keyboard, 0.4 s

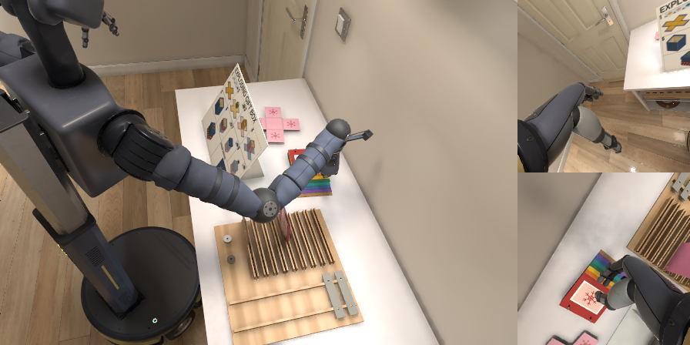R 284 894 777, -8 72 69, 13 69 -71, 15, tips 15 32 124, 24 62 125, 7 62 126, -10 40 66, -21 39 60. L -501 660 1096, 0 100 0, -66 0 -75, 96, tips 15 12 123, 21 -106 124, 4 -106 125, -13 -107 122, -28 -104 102. Base. Camera 1002, 5 78 63, 100 -6 0

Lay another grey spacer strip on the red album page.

R> d10 f1 s31 k1 q4 l2 z15 thumb 0 -5 0 index 0 6 0 middle 0 5 0
